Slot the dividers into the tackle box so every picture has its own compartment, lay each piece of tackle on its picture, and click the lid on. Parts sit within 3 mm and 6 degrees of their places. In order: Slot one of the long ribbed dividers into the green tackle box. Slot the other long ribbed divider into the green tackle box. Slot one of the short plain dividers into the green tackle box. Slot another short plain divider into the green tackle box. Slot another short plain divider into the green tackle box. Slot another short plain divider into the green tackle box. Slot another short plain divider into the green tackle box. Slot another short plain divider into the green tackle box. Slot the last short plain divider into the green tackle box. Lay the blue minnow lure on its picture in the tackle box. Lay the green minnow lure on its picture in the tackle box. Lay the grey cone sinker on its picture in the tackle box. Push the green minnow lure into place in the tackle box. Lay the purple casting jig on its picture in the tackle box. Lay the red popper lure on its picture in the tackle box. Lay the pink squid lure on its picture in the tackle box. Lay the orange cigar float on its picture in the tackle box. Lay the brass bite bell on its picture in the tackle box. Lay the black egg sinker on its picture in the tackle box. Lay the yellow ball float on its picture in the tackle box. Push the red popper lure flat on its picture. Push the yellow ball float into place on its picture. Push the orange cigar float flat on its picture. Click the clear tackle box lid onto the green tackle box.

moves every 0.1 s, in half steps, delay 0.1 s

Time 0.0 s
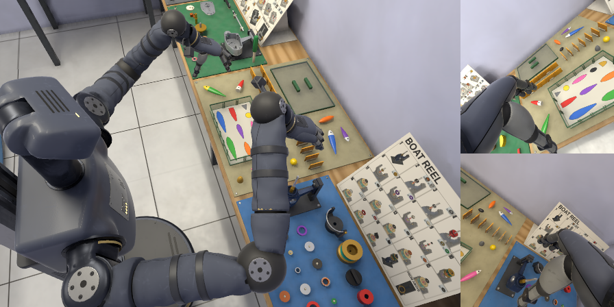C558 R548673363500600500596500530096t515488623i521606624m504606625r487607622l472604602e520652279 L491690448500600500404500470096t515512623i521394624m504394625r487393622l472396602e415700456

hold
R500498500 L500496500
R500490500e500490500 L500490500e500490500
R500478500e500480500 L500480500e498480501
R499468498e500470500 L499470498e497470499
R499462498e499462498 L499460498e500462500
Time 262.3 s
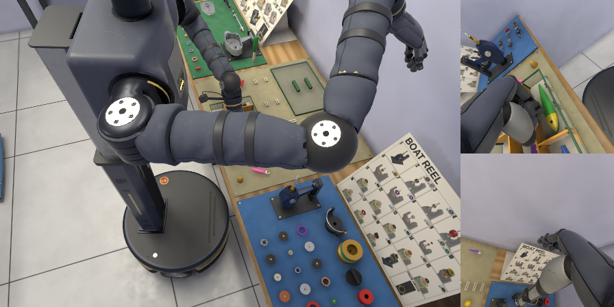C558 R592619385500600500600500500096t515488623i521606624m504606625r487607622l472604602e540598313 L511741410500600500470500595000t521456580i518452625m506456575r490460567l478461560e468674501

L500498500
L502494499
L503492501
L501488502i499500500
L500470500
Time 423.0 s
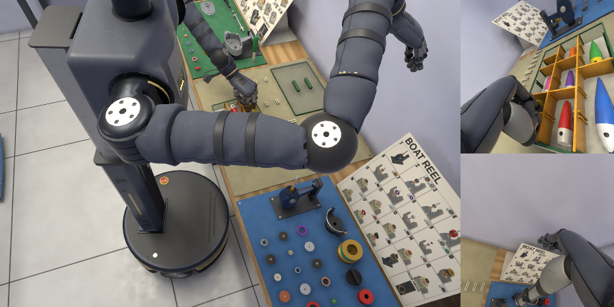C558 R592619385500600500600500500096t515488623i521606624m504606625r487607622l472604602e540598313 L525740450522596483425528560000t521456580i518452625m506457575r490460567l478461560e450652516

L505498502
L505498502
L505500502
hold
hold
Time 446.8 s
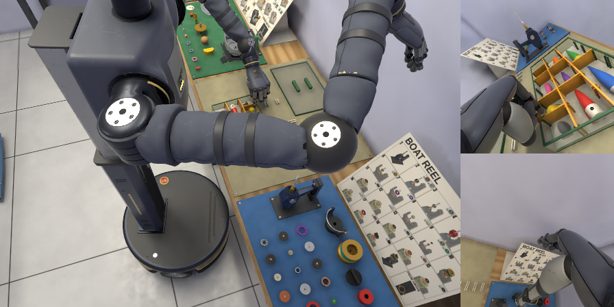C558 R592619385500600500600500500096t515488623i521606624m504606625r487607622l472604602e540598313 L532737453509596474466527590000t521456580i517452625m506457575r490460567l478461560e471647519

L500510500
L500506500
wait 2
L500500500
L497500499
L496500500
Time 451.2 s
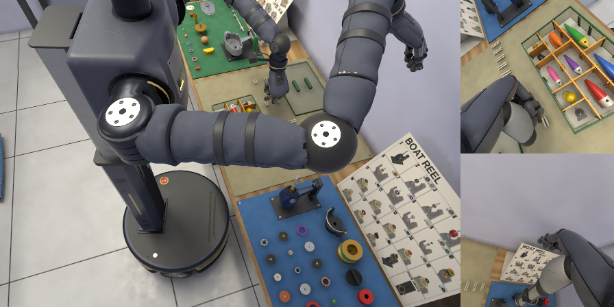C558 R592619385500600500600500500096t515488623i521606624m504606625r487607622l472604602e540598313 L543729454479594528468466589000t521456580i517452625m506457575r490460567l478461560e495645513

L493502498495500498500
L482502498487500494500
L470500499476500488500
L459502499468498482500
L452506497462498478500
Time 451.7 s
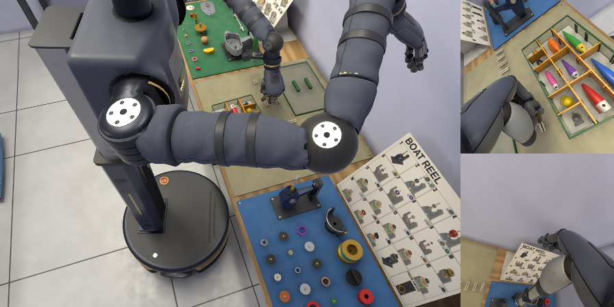C558 R592619385500600500600500500096t515488623i521606624m504606625r487607622l472604602e540598313 L537729452487598513466483592000t521456580i517452625m506457575r490460567l478461560e486642517

L447510495459500477500
L451512495459500477500
L459514499464498479500
L467514502472498483500
L476510498481500488500
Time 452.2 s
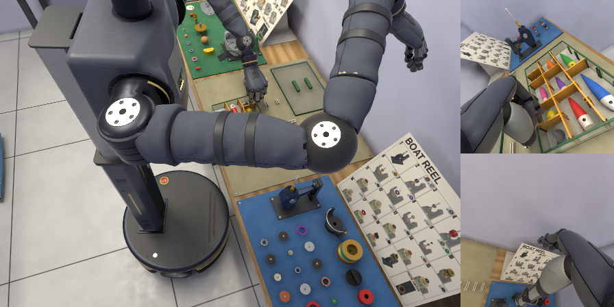C558 R592619385500600500600500500096t515488623i521606624m504606625r487607622l472604602e540598313 L527732450505598482465518592000t521456580i517452625m506457575r490460567l478461560e474639521

L487506499486500492500
L495502498
hold
hold
hold
L497514499
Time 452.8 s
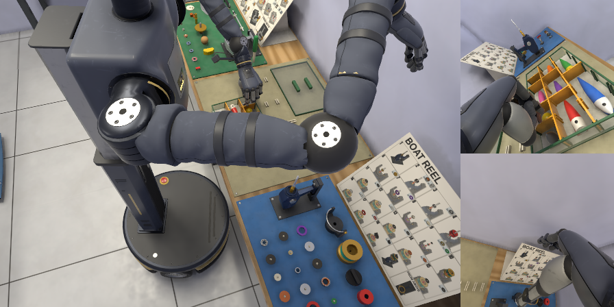C558 R592619385500600500600500500096t515488623i521606624m504606625r487607622l472604602e540598313 L525733450509596474466527590000t521456580i517452625m506457575r490460567l478461560e468641521

L496528500499498498500
L496526500
L498516501
L500508500
L499506498
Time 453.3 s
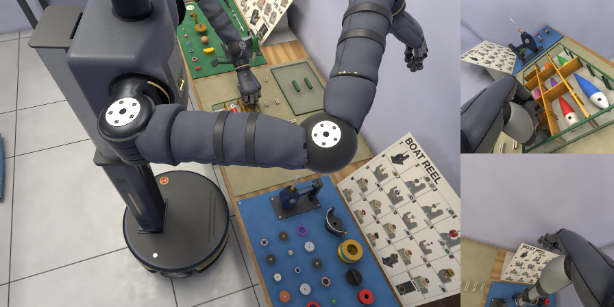C558 R592619385500600500600500500096t515488623i521606624m504606625r487607622l472604602e540598313 L524738450510596474465528589000t521456580i517452625m506457575r490460567l478461560e468645520

L500504500
hold
L502500499
hold
L504500499
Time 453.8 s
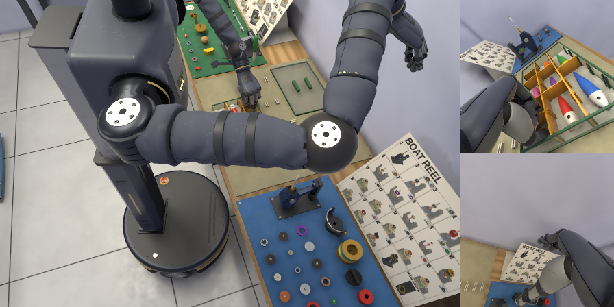C558 R592619385500600500600500500096t515488623i521606624m504606625r487607622l472604602e540598313 L524739450510596474465528590000t521456580i517452625m506457575r490460567l478461560e468646520

L504500499
L503500497
L503498497
L503498497
L504500499
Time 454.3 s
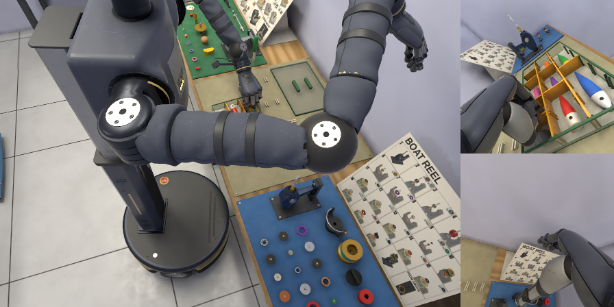C558 R592619385500600500600500500096t515488623i521606624m504606625r487607622l472604602e540598313 L525739449510596474465528589000t521456580i517452625m506457575r490460567l478461560e468646520

hold
L501500497
L503500497
L503500497
hold
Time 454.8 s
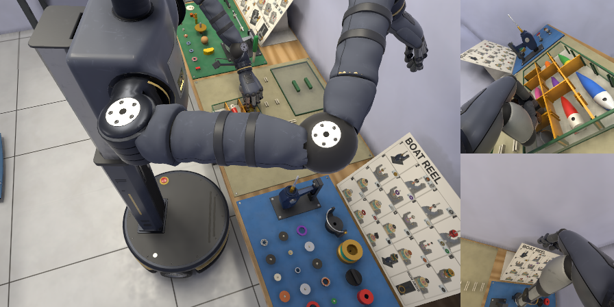C558 R592619385500600500600500500096t515488623i521606624m504606625r487607622l472604602e540598313 L526739449510596474465528590000t521456580i517452625m506457575r490460567l478461560e469647519

hold
hold
L497498499
L497496499
L498494501
L500490500
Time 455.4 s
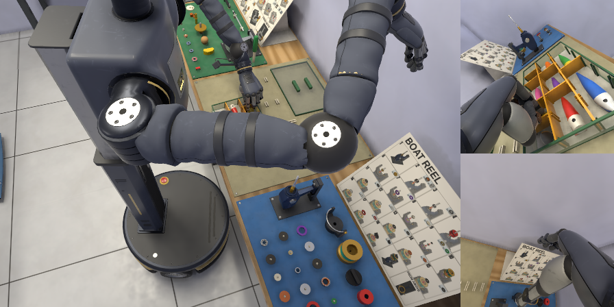C558 R592619385500600500600500500096t515488623i521606624m504606625r487607622l472604602e540598313 L526738449510596474465528590000t521456580i517452625m506457575r490460567l478461560e469646519

L500486500
L500478500
L502472499503500501500
L513472499512502508500e519478506
L526476501523502515500e536478504
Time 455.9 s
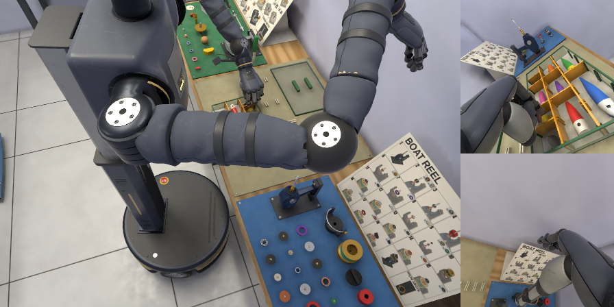C558 R592619385500600500600500500096t515488623i521606624m504606625r487607622l472604602e540598313 L526732449508597477465524591000t521456580i517452625m506457575r490460567l478461560e470641521

L536480504531502518500
L543486505536502521500
L548490508541500523500
L548494509543498522500
L547496510540500521500
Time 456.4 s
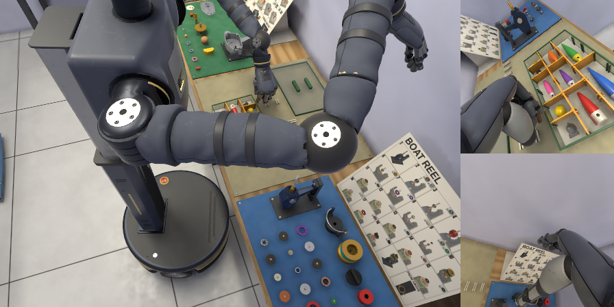C558 R592619385500600500600500500096t515488623i521606624m504606625r487607622l472604602e540598313 L536729451491599506465491593000t521456580i517452625m506457575r490460567l478461560e482641519

L539498507532500518500
L527500503524500512500
L513500501514500508500
hold
hold
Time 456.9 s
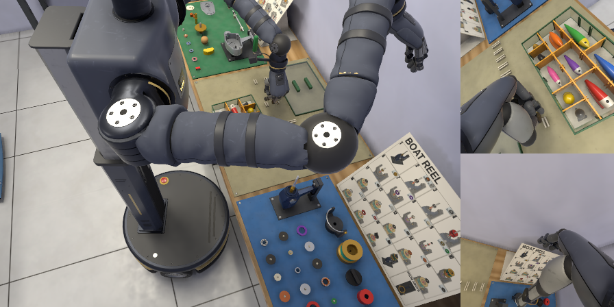C558 R592619385500600500600500500096t515488623i521606624m504606625r487607622l472604602e540598313 L543729453479594528468466588000t521456580i517452625m506457575r490460567l478461560e494646513

hold
hold
L493502498494504496500
L482502498488510492500
L470504501481518488500
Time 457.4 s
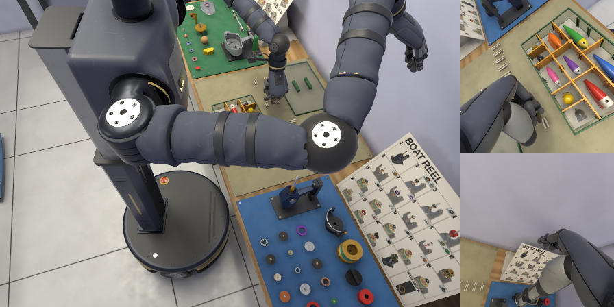C558 R592619385500600500600500500096t515488623i521606624m504606625r487607622l472604602e540598313 L542729453481595526469469590000t521456580i517452625m506457575r490460567l478461560e494645513

L461508500473522485500
L457512499470524483500
L461516500471524485500
L472514500477518490500
L485510501485512493500
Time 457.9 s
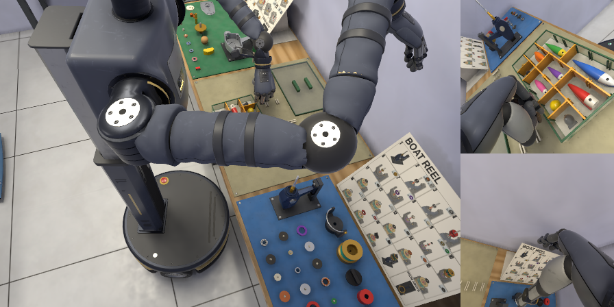C558 R592619385500600500600500500096t515488623i521606624m504606625r487607622l472604602e540599313 L532732452498600503487497599000t521456580i517452625m506457575r490460567l478461560e482642519

L494504500
hold
hold
hold
L497516499
L496530500
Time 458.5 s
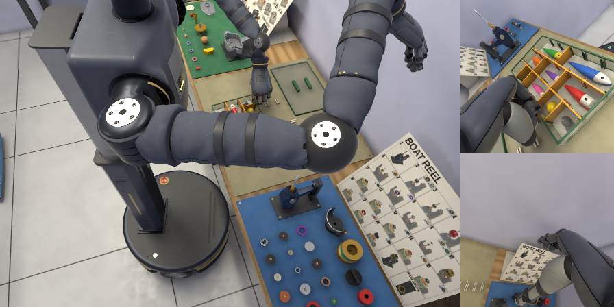C558 R592619385500600500600500500096t515488623i521606624m504606625r487607622l472604602e540598313 L531734452499600500490500599000t521456580i517452625m506457575r490460567l478461560e481643519

L496528500
L498518501499500498500
L500510500
L500506500
hold
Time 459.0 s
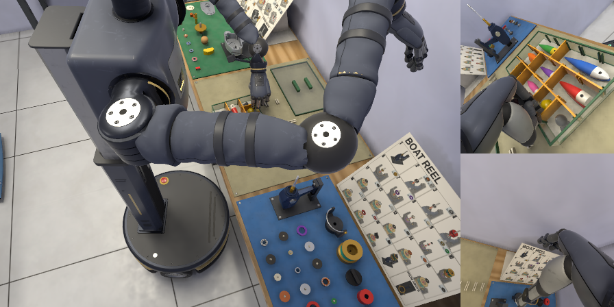C558 R592619385500600500600500500096t515488623i521606624m504606625r487607622l472604602e540598313 L531739452500600500490500599000t521456580i517452625m506457575r490460567l478461560e481646518

hold
hold
L499500498
L497500497
L497500497
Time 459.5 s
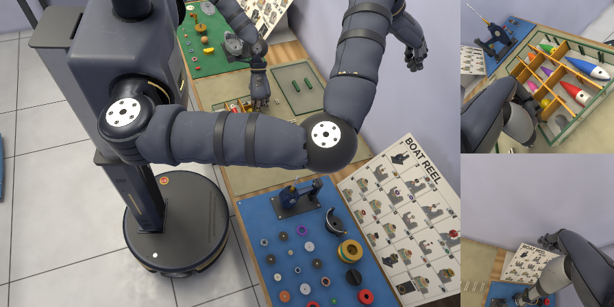C558 R592619385500600500600500500096t515488623i521606624m504606625r487607622l472604602e540598313 L531739452500600500490500599000t521456580i517452625m506457575r490460567l478461560e481646517

L497500497
hold
L499500496
hold
L499498498
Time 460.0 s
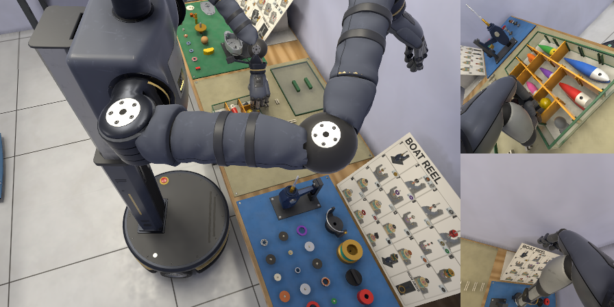C558 R592619385500600500600500500096t515488623i521606624m504606625r487607622l472604602e540599313 L530739451500600500490500599000t521456580i517452625m506457575r490460567l478461560e482646517

hold
L501500502
L501500502
L501498502
L500494500
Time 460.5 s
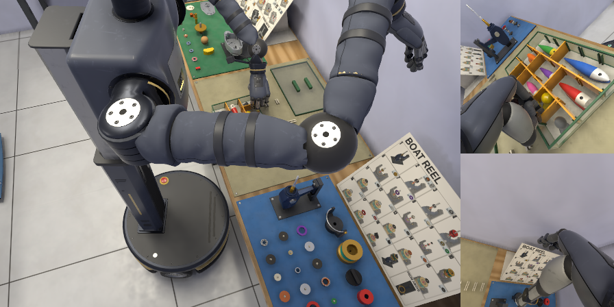C558 R592619385500600500600500500096t515488623i521606624m504606625r487607622l472604602e540598313 L530739451500600500490500599000t521456580i517452625m506457575r490460567l478461560e481646517

L500488500
L500484500
L500476500
L504470499503500501500
L521468494515500507500
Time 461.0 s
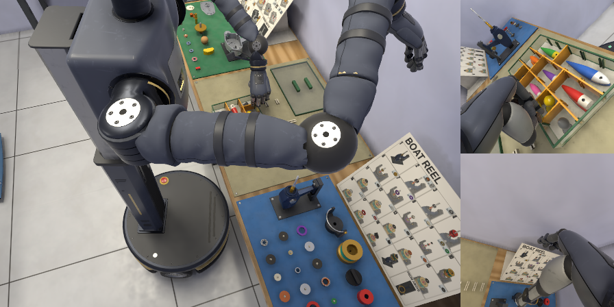C558 R592619385500600500600500500096t515488623i521606624m504606625r487607622l472604602e540599313 L530734451500600500490500599000t521456580i517452625m506457575r490460567l478461560e481644518

L543470488531500514500
L554478486538500516500e575514467
L555488488537500514500
L544496492528500511500
L526500495518500508500
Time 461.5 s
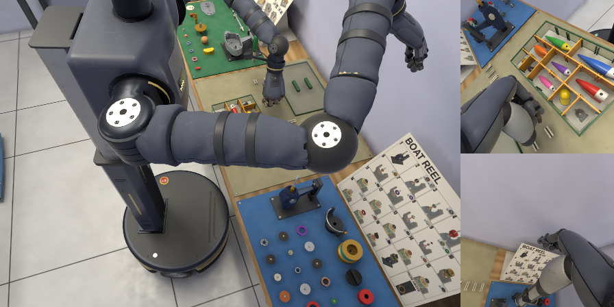C558 R592619385500600500600500500096t515488623i521606624m504606625r487607622l472604602e540598313 L542729450489596527491472596000t521456580i517452625m506457575r490460567l478461560e494645513

L512500498510500503500
hold
hold
hold
L495498498495494498500
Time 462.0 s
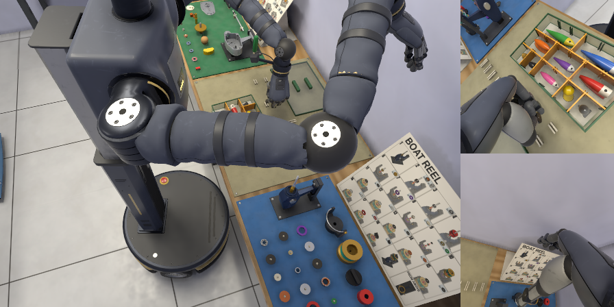C558 R592619385500600500600500500096t515488623i521606624m504606625r487607622l472604602e540598313 L544729450487594533492466594000t521456580i517452625m506457575r490460567l478461560e500647509

L489500498488484496500
L478500498480474493500
L471502496475466490500
L462506495468456484500
L459508494466450479500
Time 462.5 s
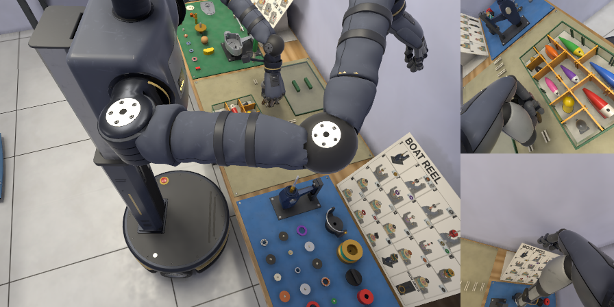C558 R592619385500600500600500500096t515488623i521606624m504606625r487607622l472604602e540598313 L539729448488598515470482594000t521456580i517452625m506457575r490460567l478461560e491645514

L464508495471456479500
L470506494478464483500
L474506495483468483500
L476506494484472485500
L478506493486478486500
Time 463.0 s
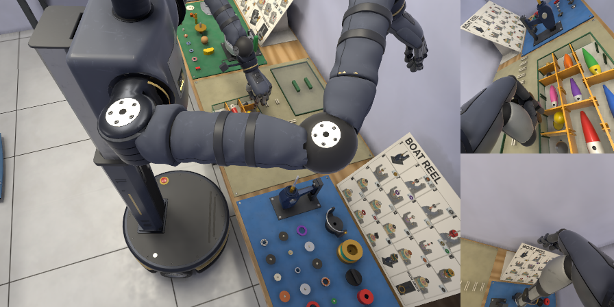C558 R592619385500600500600500500096t515488623i521606624m504606625r487607622l472604602e540598313 L531731446505599491437510577000t521456580i517452625m506457575r490460567l478461560e474641521

L481506494488480485500
L481508494491480486500e427538487
L483508494491482488500e429538482
L488506496494484489500e432536479
L492504501498490494500
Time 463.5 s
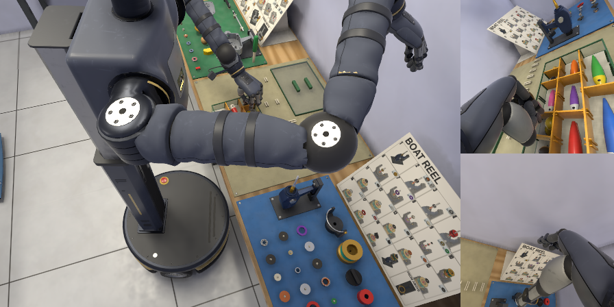C558 R592619385500600500600500500096t515488623i521606624m504606625r487607622l472604602e540598313 L527732444519597482427526563000t521456580i517452625m506457575r490460567l478461560e457649518

L497502503499496498500
hold
L500502500
hold
L497510499502500499500
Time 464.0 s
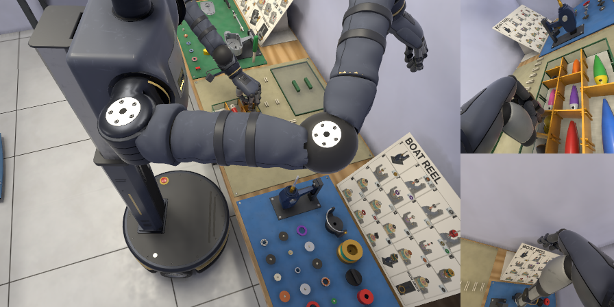C558 R592619385500600500600500500096t515488623i521606624m504606625r487607622l472604602e540598313 L527733444521596482425527561000t521456580i517452625m506457575r490460567l478461560e451652517

L496520500502498499500
L496522500
L498518501
L500512500
L500508500
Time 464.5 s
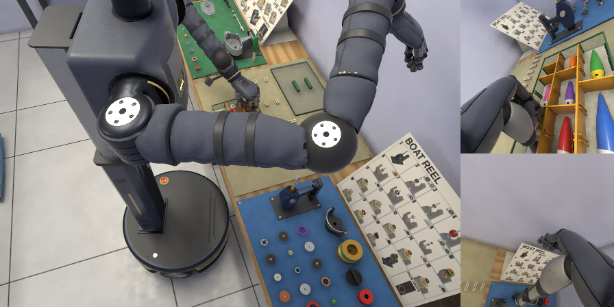C558 R592619385500600500600500500096t515488623i521606624m504606625r487607622l472604602e540598313 L526737444521596483425527560000t521456580i517452625m506457575r490460567l478461560e450655515

L500504500
L500502500
hold
L501500502
L503500503
L504500505
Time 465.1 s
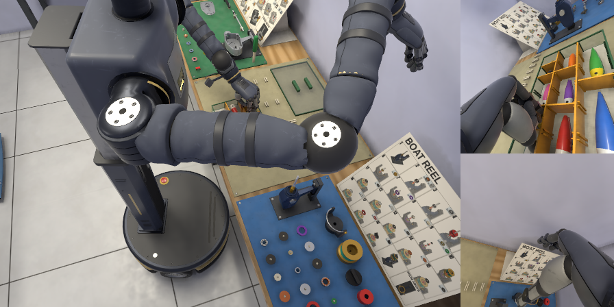C558 R592619385500600500600500500096t515488623i521606624m504606625r487607622l472604602e540598313 L526738444521596483425527560000t521456580i517452625m506457575r490460567l478461560e450656514

L502500506
L502500506
L502500506
hold
L501502504
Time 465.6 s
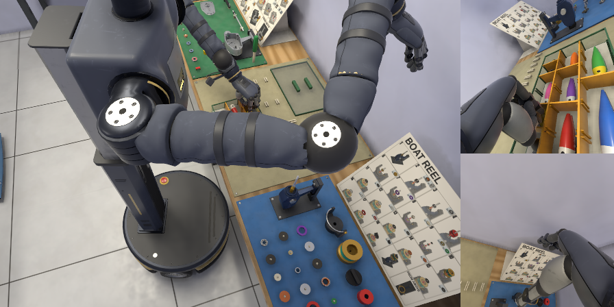C558 R592619385500600500600500500096t515488623i521606624m504606625r487607622l472604602e540598313 L527738446521596483425527560000t521456580i517452625m506457575r490460567l478461560e451655515

L502502506
L502500506
L503500503
L503500501
L501500502
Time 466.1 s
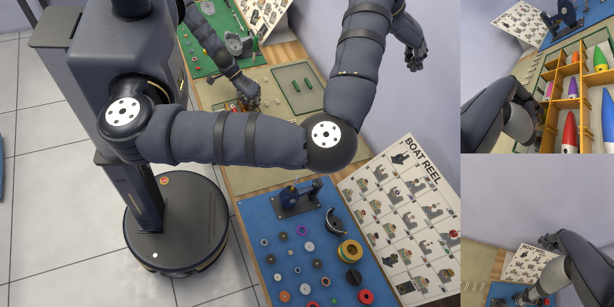C558 R592619385500600500600500500096t515488623i521606624m504606625r487607622l472604602e540598313 L527738447521596483425527560000t521456580i517452624m506457575r490460567l478461560e451654515

L500498500
L500496500i500499500
L500492500
L500490500
L499482498i500498501
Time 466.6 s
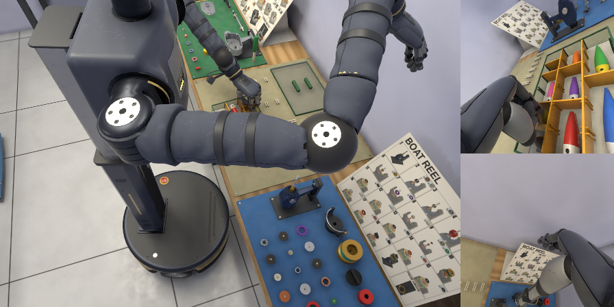C558 R592619385500600500600500500096t515488623i521606624m504606625r487607622l472604602e540598313 L527737447521596483425527560000t521456580i518454624m506457575r490460567l478461560e451653516

L502474499i500498501
L510472505505502509500
L519476512513502523500e572454526
L528478524518500532500e581454521
L531484531521500539500e567472509
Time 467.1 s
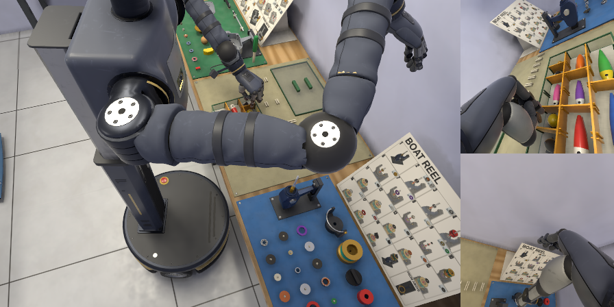C558 R592619385500600500600500500096t515488623i521606624m504606625r487607622l472604602e540598313 L529731448514598487424519562000t521456580i518452625m506457575r490460567l478461560e459647520

L532488533525500542500e556498496
L528492528522502541500e550522485
L527496526521502539500e550530481
L524498523517502532500
L518498514513500523500
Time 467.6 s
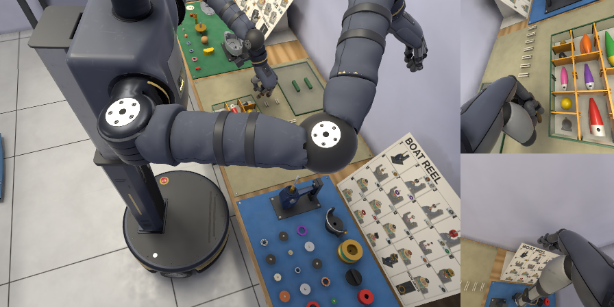C558 R592619385500600500600500500096t515488623i521606624m504606625r487607622l472604602e540598313 L537729458475596509426475562000t521456580i518452625m506457575r490460567l478461560e476648518

L510500509509500512500
L503500503504500505500
hold
hold
L500500500499500498500
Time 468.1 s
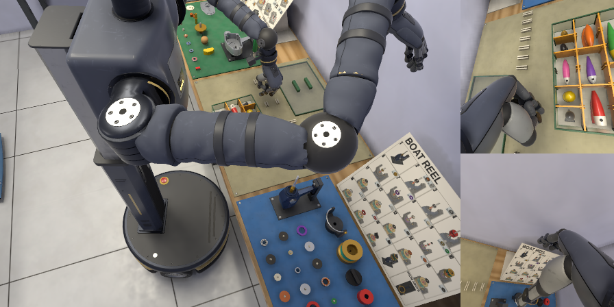C558 R592619385500600500600500500096t515488623i521606624m504606625r487607622l472604602e540598313 L538729460467593514428466561000t521456580i518452625m506457575r490460567l478461560e479650516

L494500496495500493500
L488500490492500486500
L477502483487500477500
L467504476482498468500
L461508472479498461500
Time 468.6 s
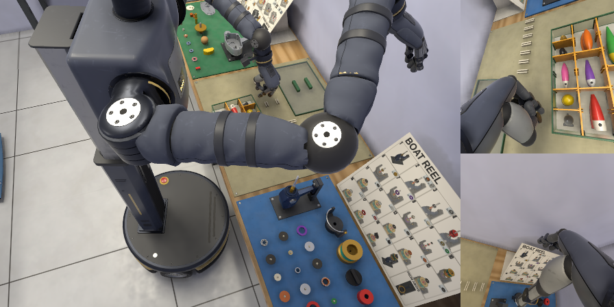C558 R592619385500600500600500500096t515488623i521606624m504606625r487607622l472604602e540598313 L536729457477597509425477562000t521456580i518452625m506457575r490460567l478461560e474647518

L459510471475498458500
L461512470475500462500
L463512471478500465500
L472510476483500472500
L478510487488500481500
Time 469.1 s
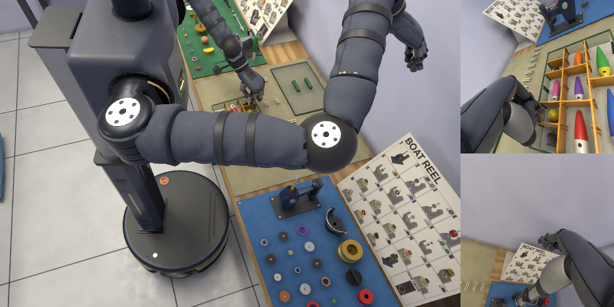C558 R592619385500600500600500500096t515488623i521606624m504606625r487607622l472604602e540598313 L528732449511599488423516562000t521456580i518452625m506457575r490460567l478461560e458646520

L489508493493500488500
hold
hold
hold
hold
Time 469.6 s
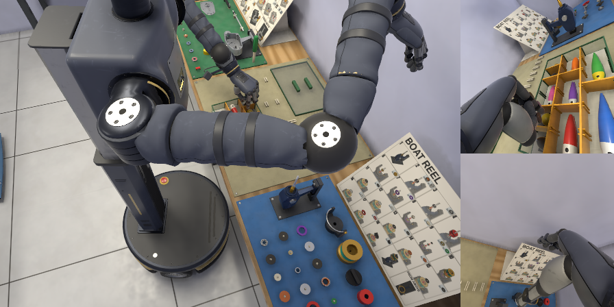C558 R592619385500600500600500500096t515488623i521606624m504606625r487607622l472604602e540598313 L525733447521596482425528561000t521456580i518452625m506457575r490460567l478461560e449651517

L497510499502500499500
L496520500
L498522501
L500518500
L500514500500498500500
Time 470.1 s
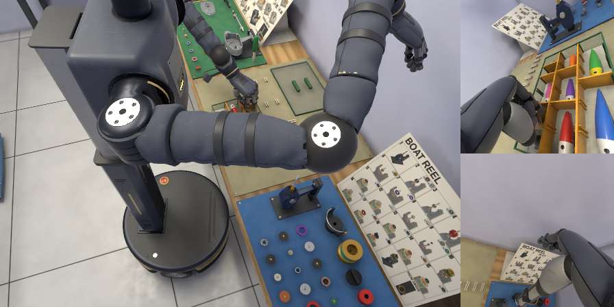C558 R592619385500600500600500500096t515488623i521606624m504606625r487607622l472604602e540598313 L524736447521596483425527561000t521456580i518452625m506457575r490460567l478461560e448653516

L498510501
L498506501
L500504500
hold
hold
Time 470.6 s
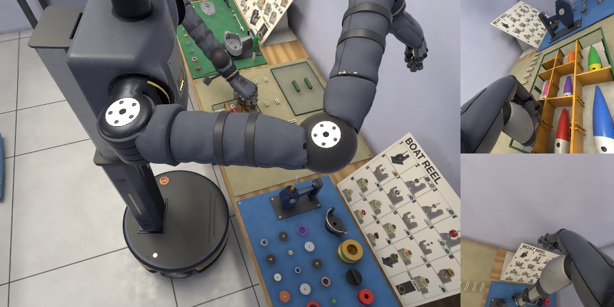C558 R592619385500600500600500500096t515488623i521606624m504606625r487607622l472604602e540598313 L524739447521596483425527560000t521456580i518452625m506457575r490460567l478461560e448655515

hold
L503500501
hold
L503500501
L505500502
hold
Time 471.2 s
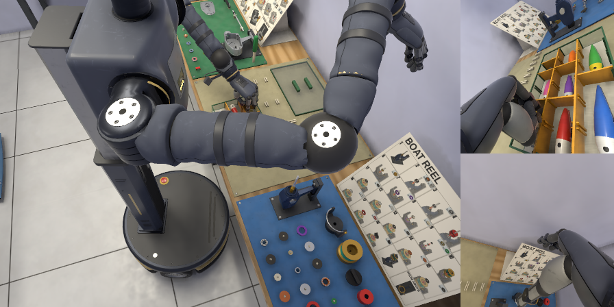C558 R592619385500600500600500500096t515488623i521606624m504606625r487607622l472604602e540598313 L525739447521596483425527560000t521456580i518452625m506457575r490460567l478461560e448655515

hold
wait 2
L497498499
L497496499
L499494498
L500490500
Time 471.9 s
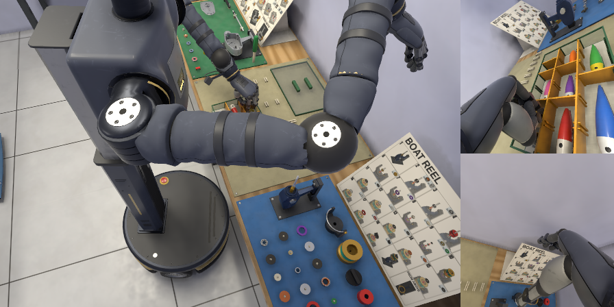C558 R592619385500600500600500500096t515488623i521606624m504606625r487607622l472604602e540598313 L525738447521596483425527560000t521456580i518452625m506457575r490460567l478461560e448654515

L500486500
L500478500
L503470501501500502500
L515468505508502514500
L528474517515502528500e586450529
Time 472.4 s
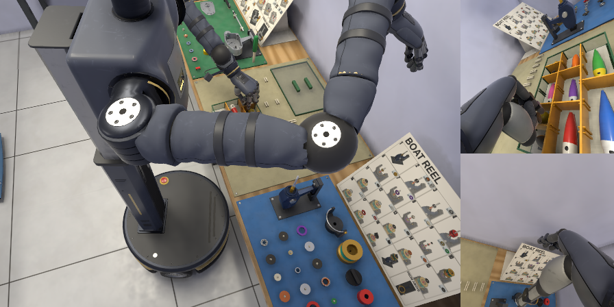C558 R592619385500600500600500500096t515488623i521606624m504606625r487607622l472604602e540598313 L525734447521596483425527560000t521456580i518452625m506457575r490460567l478461560e449651517

L539480530523500538500e584462519
L540488532525500542500e567492502
L537490531525502542500e556516489
L533494526522502541500
L530496523521502537500
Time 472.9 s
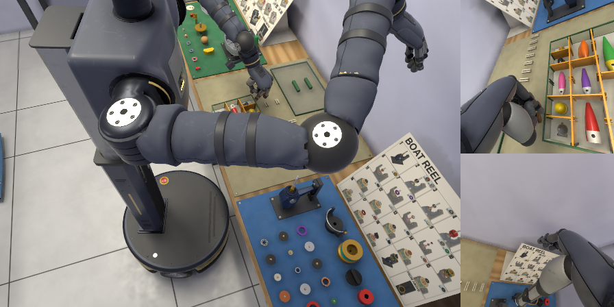C558 R592619385500600500600500500096t515488623i521606624m504606625r487607622l472604602e540598313 L534729456485599504423485562000t521456580i518452625m506457575r490460567l478461560e471648519

L524498519514502527500
L515500511508500516500
L507500506505500507500
hold
hold
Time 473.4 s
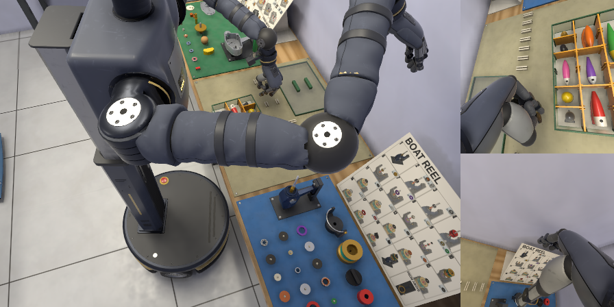C558 R592619385500600500600500500096t515488623i521606624m504606625r487607622l472604602e540598313 L538729460468594514428466561000t521456580i518452625m506457575r490460567l478461560e477652516

hold
L496500484497498497500
L491500465495498491500
L484502440491500482500
L478502419486500475500
